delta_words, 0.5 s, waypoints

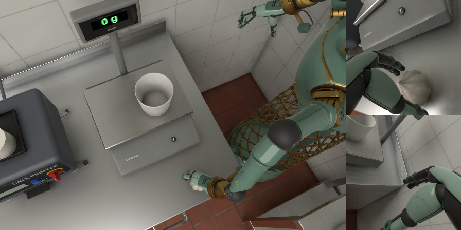R 261 683 535, 0 100 0, -94 0 35, 81, tips 13 -10 103, 18 89 104, 3 90 105. L 105 955 127, 3 100 -1, 90 -3 -43, 75, tips 13 4 104, 18 -83 105, 4 -83 105. Camera 990, 2 93 36, 100 -2 0

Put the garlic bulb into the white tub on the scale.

R right 0 tipaway 0 L down 9 tipaway 0 close 11t500492500i500509500m500508500
